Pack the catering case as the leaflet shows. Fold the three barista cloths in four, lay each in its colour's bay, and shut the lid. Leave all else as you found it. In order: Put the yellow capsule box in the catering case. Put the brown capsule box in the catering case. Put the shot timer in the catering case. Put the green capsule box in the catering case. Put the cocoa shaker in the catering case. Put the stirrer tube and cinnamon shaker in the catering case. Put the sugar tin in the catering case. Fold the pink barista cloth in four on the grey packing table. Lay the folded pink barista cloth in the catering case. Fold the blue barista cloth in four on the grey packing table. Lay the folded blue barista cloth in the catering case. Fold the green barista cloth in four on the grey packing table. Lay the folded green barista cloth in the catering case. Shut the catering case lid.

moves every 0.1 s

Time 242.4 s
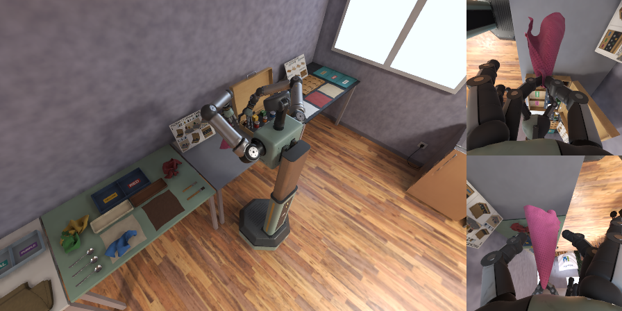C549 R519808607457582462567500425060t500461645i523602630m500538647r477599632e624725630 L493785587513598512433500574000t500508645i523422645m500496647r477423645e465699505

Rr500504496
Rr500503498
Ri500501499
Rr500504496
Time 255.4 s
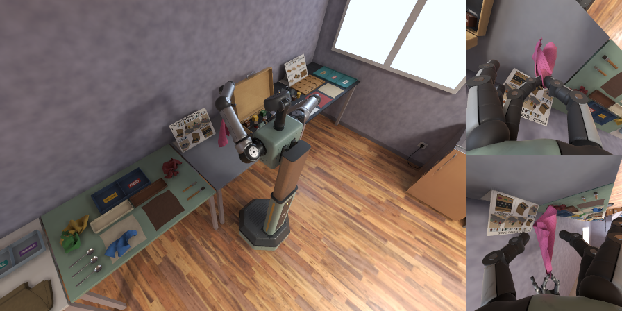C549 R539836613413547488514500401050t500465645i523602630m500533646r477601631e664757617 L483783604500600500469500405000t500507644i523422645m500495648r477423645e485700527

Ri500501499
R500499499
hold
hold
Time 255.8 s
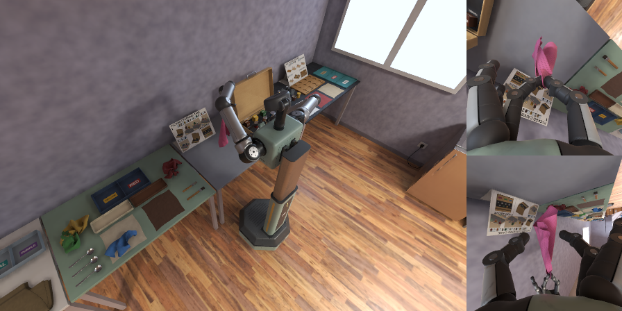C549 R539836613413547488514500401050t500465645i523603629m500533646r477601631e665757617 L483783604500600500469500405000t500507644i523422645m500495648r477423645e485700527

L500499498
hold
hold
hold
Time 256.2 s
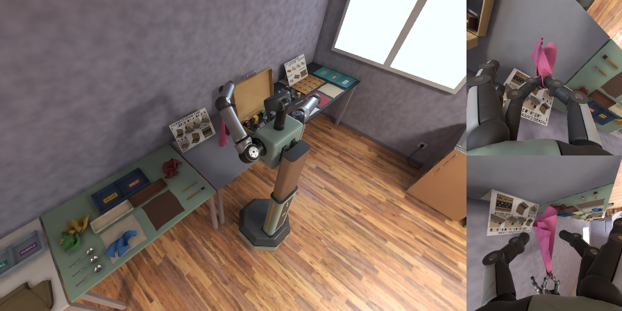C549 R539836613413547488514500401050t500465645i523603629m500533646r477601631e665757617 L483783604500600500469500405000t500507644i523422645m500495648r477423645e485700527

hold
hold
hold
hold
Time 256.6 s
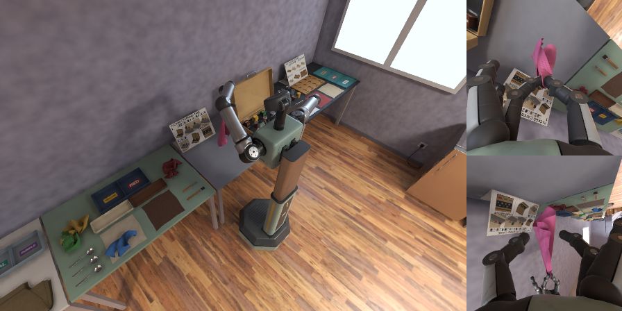C549 R539836613413547488514500401050t500465645i523603629m500533646r477601631e665757617 L483783604500600500469500405000t500507644i523422645m500495648r477423645e485700527

hold
hold
hold
hold
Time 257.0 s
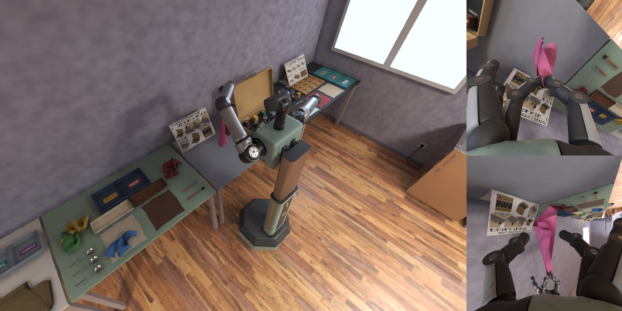C549 R539836613413547488514500401050t500465645i523603629m500533646r477601631e665757617 L483783604500600500469500405000t500507644i523422645m500495648r477423645e485700527

hold
hold
hold
hold
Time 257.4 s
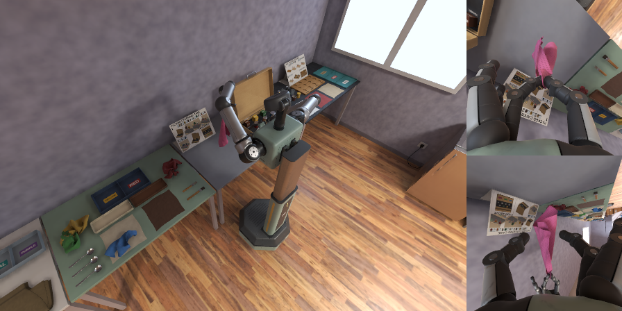C549 R539836613413547488514500401050t500465645i523603629m500533646r477601631e665757617 L483783604500600500469500405000t500507644i523422645m500495648r477423645e485700527

hold
hold
hold
hold
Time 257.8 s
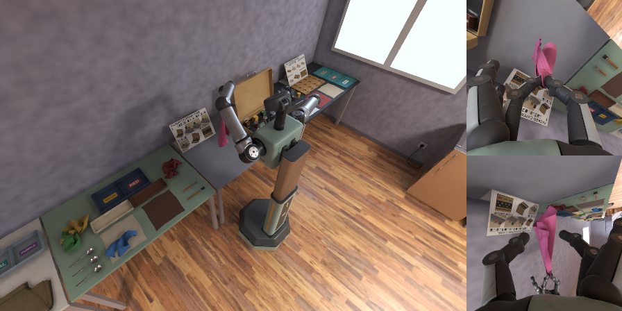C549 R539836613413547488514500401050t500465645i523603629m500533646r477601631e665757617 L483783604500600500469500405000t500507644i523422645m500495648r477423645e485700527

hold
hold
hold
hold
hold
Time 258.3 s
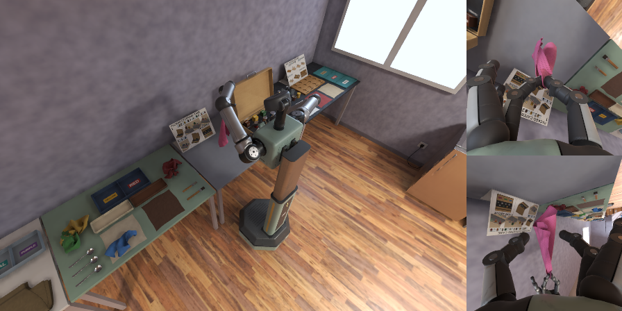C549 R539836613413547488514500401050t500465645i523603629m500533646r477601631e665757617 L483783604500600500469500405000t500507644i523422645m500495648r477423645e485700527

hold
hold
hold
hold
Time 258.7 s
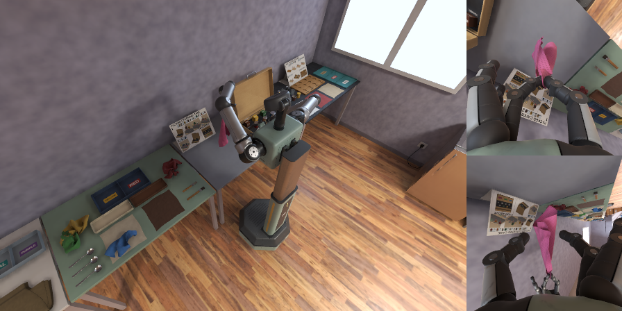C549 R539836613413547488514500401050t500465645i523603629m500533646r477601631e665757617 L483783604500600500469500405000t500507644i523422645m500495648r477423645e485700527

hold
hold
hold
hold
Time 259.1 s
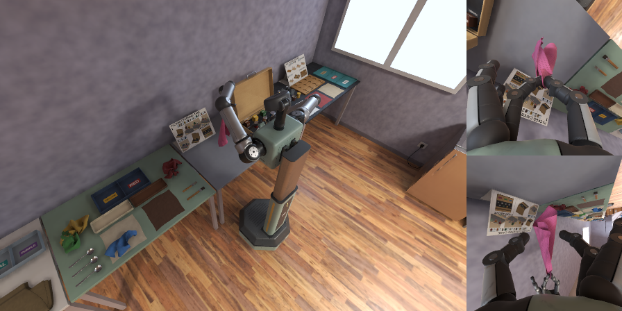C549 R539836613413547488514500401050t500465645i523603629m500533646r477601631e665757617 L483783604500600500469500405000t500507644i523422645m500495648r477423645e485700527

hold
hold
hold
hold
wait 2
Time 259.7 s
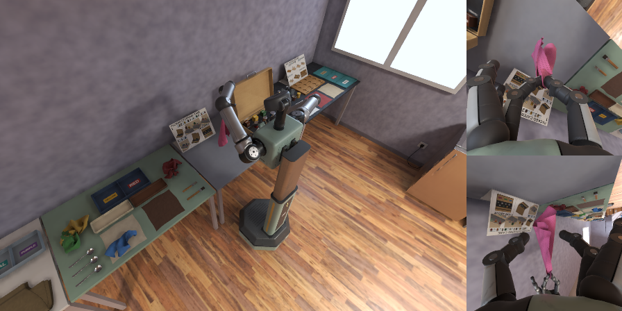C549 R539836613413547488514500401050t500465645i523603629m500533646r477601631e665757617 L483783604500600500469500405000t500507644i523422645m500495648r477423645e485700527

hold
hold
hold
hold
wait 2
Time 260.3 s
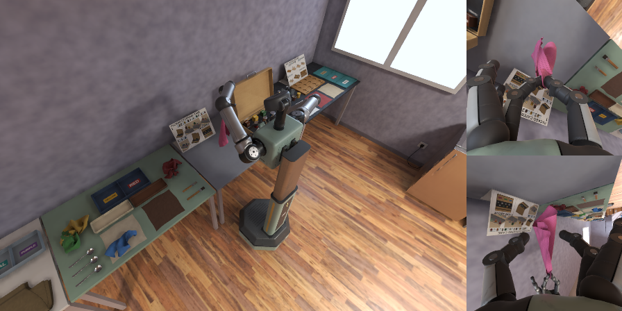C549 R539836613413547488514500401050t500465645i523603629m500533646r477601631e665757617 L483783604500600500469500405000t500507644i523422645m500495648r477423645e485700527

R494500496500503501500
R487500493501506502500r500502498
R481500490501509503500m500499500
R477500489501512504500t500501500
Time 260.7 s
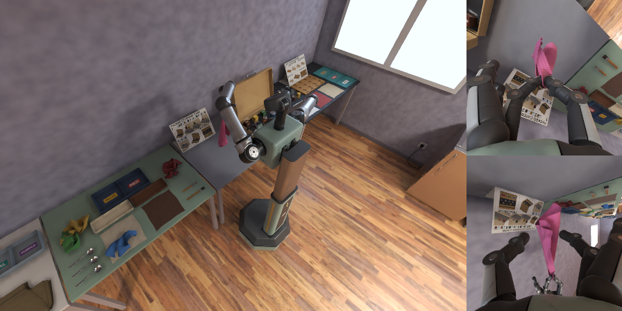C549 R533836610410544497504501400050t500466645i523603629m500533646r477601631e660759619 L483783604500600500469500405000t500507644i523422645m500495648r477423645e485700527

R476501488501513505500t500503500i500499501m500496500r500501499
R475502487501513505500t500501500i500500501m500499500r500502498
R474501486501513504500t500503500i500499501m500496500r500502498
R474501486501514504500t500501500i500499500m500500501
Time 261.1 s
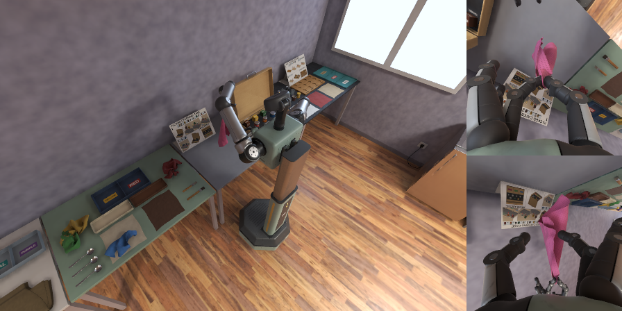C549 R522837606409538515484501401045t500467645i523602630m500530646r477600632e648769624 L483783604500600500469500405000t500507644i523422645m500495648r477423645e485700527

R474501486501514505500r500504497
R474501487501513505500i500502498m500499500r500503497
R474502489501512504500i500502498m500500499
R475503493501511503500t500502500i500504496m500498499
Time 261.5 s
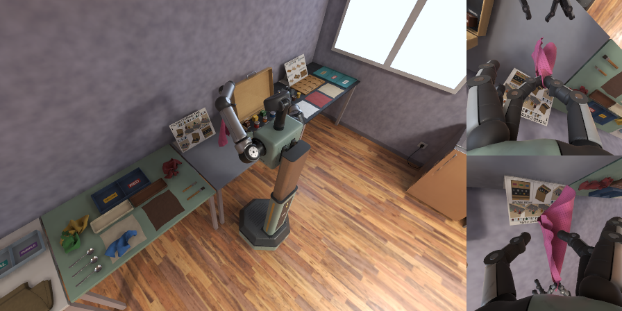C549 R510838602411533532466500406045t500468645i523599633m500530646r477602629e630786624 L483783604500600500469500405000t500507644i523422645m500495648r477423645e485700527

R478505499i500503497m500496499r500500501e469519496
R481505502500502501500t500506499i500502498m500490498r500496503e478506500
R487504503t500501500i500504496m500500501r500500501
R491503502t500506499i500504497m500494499r500499501
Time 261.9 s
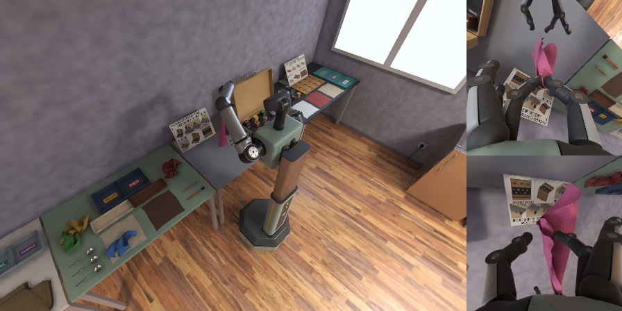C549 R503841603412531536462500407036t500471645i523597634m500525646r477599633e621791623 L483783604500600500469500405000t500507644i523422645m500495648r477423645e485700527

Rt500499500m500504501r500504496
hold
Ri500503497
hold
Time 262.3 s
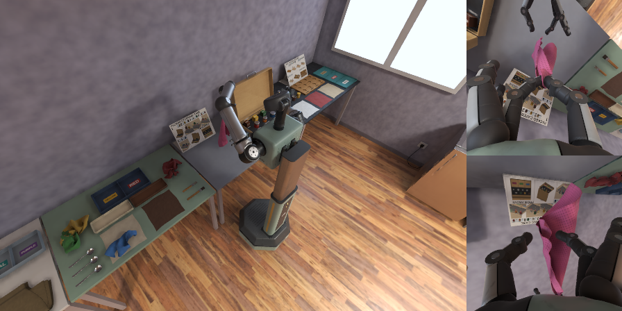C549 R502841603412531536462500407039t500471644i523602630m500527646r477599632e620791623 L483783604500600500469500405000t500507644i523422645m500495648r477423645e485700527

Rr500502498
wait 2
Rr500502498
hold
R499499498
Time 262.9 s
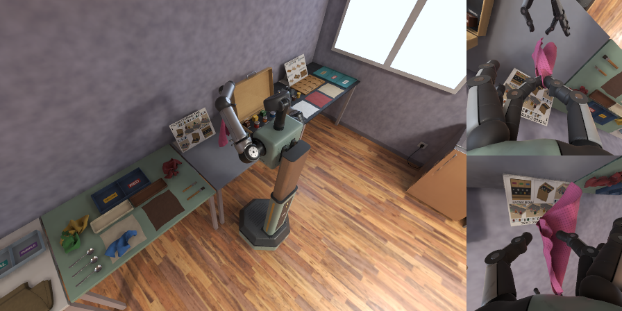C549 R502841603412531535463500407040t500470644i523603629m500527646r477597634e620791623 L483783604500600500469500405000t500507644i523422645m500495648r477423645e485700527

R495501499r500505495
R490502501
R485503503r500506495
R482504504
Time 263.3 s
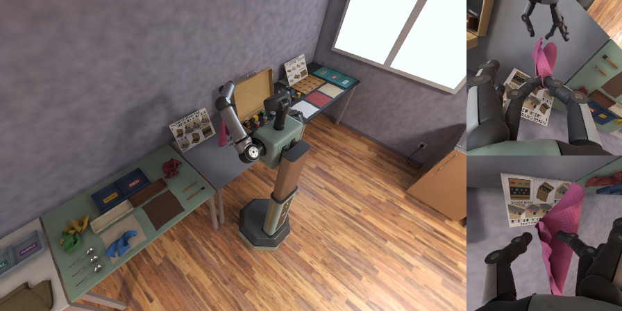C549 R497842605412531536462500407040t500470644i523603629m500527646r477599633e617792623 L483783604500600500469500405000t500507644i523422645m500495648r477423645e485700527

R483504503r500503498
R486503503r500503498
R490503502
R493502500
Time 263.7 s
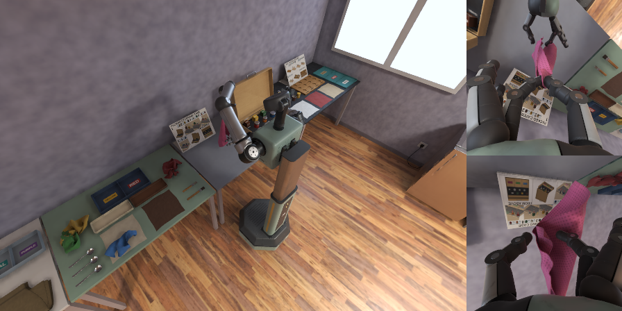C549 R492844606412531536462500407040t500470644i523603629m500527646r477602630e613792623 L483783604500600500469500405000t500507644i523422645m500495648r477423645e485700527

hold
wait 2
R500499499t500503500m500497500
R499500499t500502500i500499501
Rt500508499i500496504m500487497r500499501
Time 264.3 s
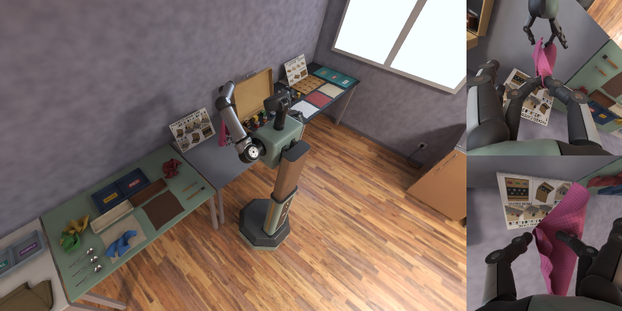C549 R491844606412531535463500407037t500472644i523603629m500526646r477602630e612793623 L483783604500600500469500405000t500507644i523422645m500495648r477423645e485700527

Rt500501500i500500501m500499500r500501499
Rt500504501m500497501
Rt500503501m500499502
Ri500501499
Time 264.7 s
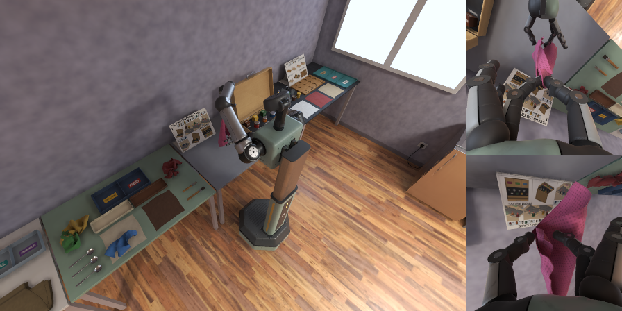C549 R491844606412531535463500407029t500475645i523601630m500521647r477601631e612793623 L483783604500600500469500405000t500507644i523422645m500495648r477423645e485700527

Rt500505500m500495500
Rt500505500
Rt500502500m500496499
Rt500508498i500499500m500488496r500499500
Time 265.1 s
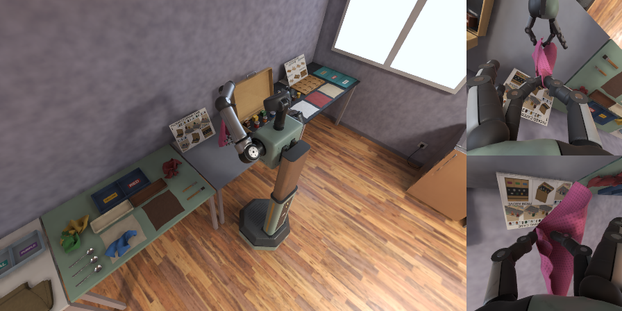C549 R491844606412531535463500407019t500480645i523601631m500517647r477601631e612793623 L483783604500600500469500405000t500507644i523422645m500495648r477423645e485700527

Rt500501500i500502498m500499500r500502498
Rt500503499i500502498m500497499r500502498
Rt500508498i500502499m500491497r500502499
Rt500502500i500504497m500500501r500503497
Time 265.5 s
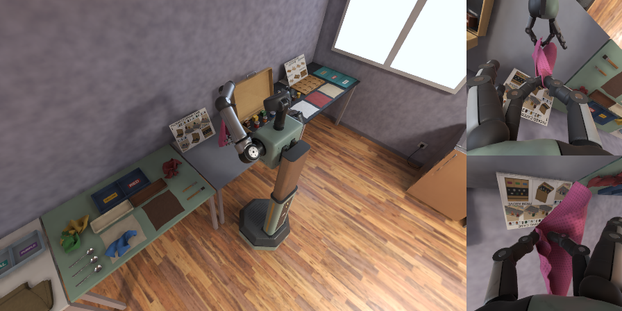C549 R491844606412531535463500407010t500484644i523599632m500511645r477599632e612793623 L483783604500600500469500405000t500507644i523422645m500495648r477423645e485700527

Rt500500501m500500501r500503497
Rt500506498i500500499m500492497r500499500
Rt500513494i500495504m500480490r500494505
Rt500512495i500492506m500483492r500494505
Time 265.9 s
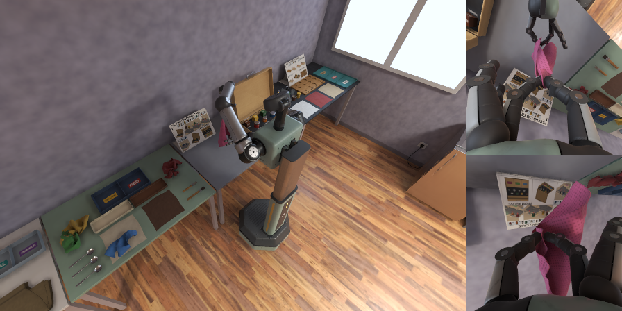C549 R491844606412531535463500407000t500488643i523598633m500505643r477599632e612793623 L483783604500600500469500405000t500507644i523422645m500495648r477423645e485700527

Rt500499501i500505496m500503502r500503498
Rt500506498i500506495m500492497r500502499
Rt500514494i500505496m500481490r500496503
Rt500518491i500498502m500476485r500494505
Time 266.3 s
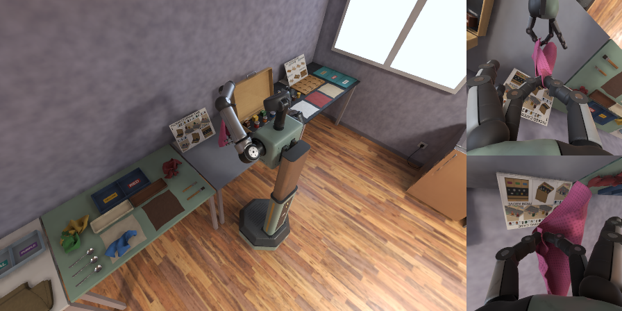C549 R491844606412531535463500407000t500488644i523597634m500505644r477599632e612793623 L483783604500600500469500405000t500507644i523422645m500495648r477423645e485700527

Ri500495504m500476486r500494505
Ri500495504r500493505
Ri500495503r500495504
Ri500496503
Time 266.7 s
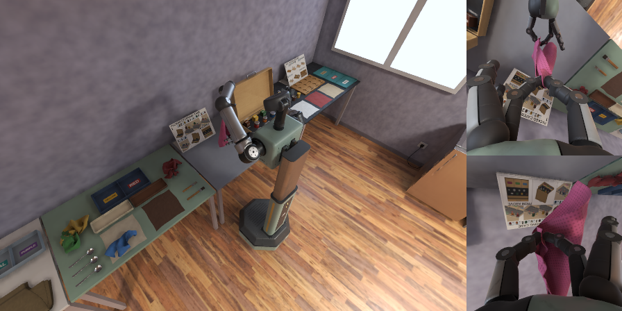C549 R491844606412531535463500407000t500488644i523591638m500505644r477591639e612793623 L483783604500600500469500405000t500507644i523422645m500495648r477423645e485700527

Rr500497502
Ri500496502
Ri500499501 L500500498500499500500
R502497499500498499500 L499502496500497499500
